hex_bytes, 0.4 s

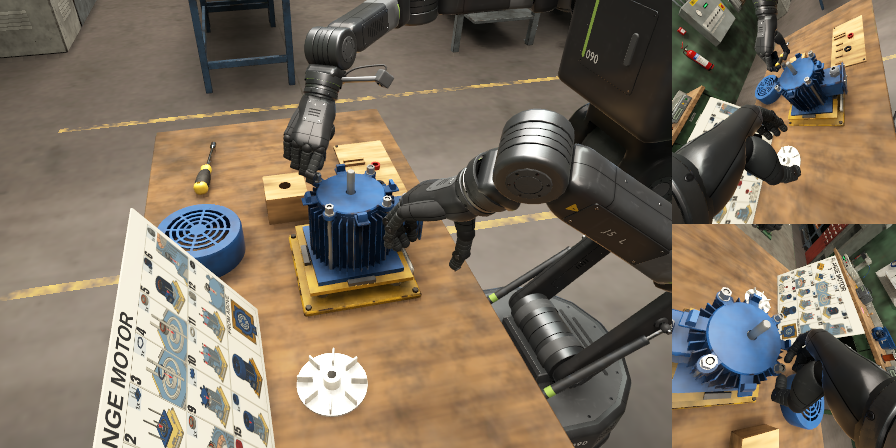R -46 512 755, -12 99 3, -23 0 -97, 11, tips 18 28 106, 18 65 108, 7 44 74, -10 40 66, -21 39 59. L 123 459 502, 0 100 0, 73 0 -69, 59, tips 15 -10 125, 21 -84 126, 4 -84 125, -13 -85 122, -28 -87 109. Base. Camera 702, -1 64 77, 100 1 0

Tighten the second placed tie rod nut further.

817807871809802835E39800800800800800800800800800800800800800800800800800800800800800611800800800800800800800800800800800800800800800800800800
